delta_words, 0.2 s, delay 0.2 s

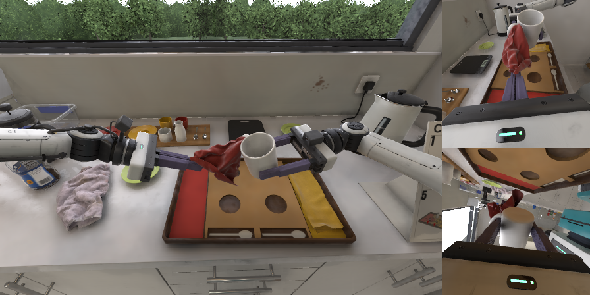R 93 302 319, -97 15 -21, 22 9 -97, 76. L -65 342 345, 88 44 20, 22 0 -98, 2. Base. Head -3 39. Camera 464, 0 63 78, 100 0 0

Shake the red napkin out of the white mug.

R up 1 tipaway 0 close 10 L left 23 up 52 tipright 1 close 1 B500500500
